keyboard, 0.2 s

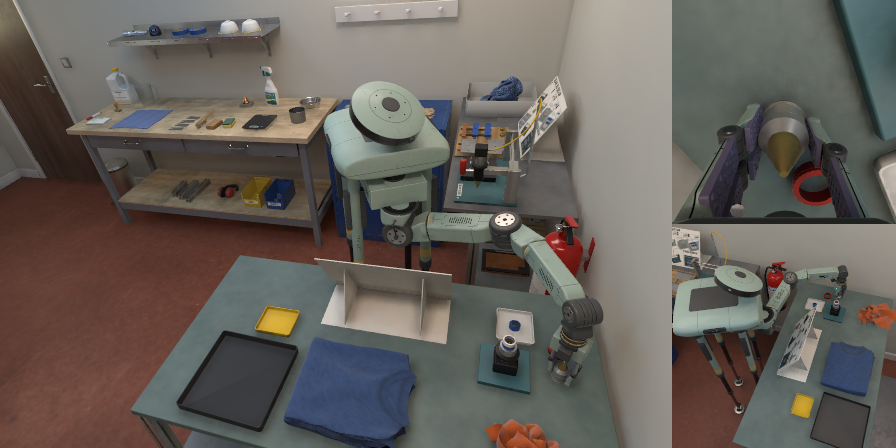R 523 1110 717, 0 100 0, -70 0 72, 39. Base. Camera 1977, -6 59 80, 99 11 0

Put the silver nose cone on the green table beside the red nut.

> f1 z15
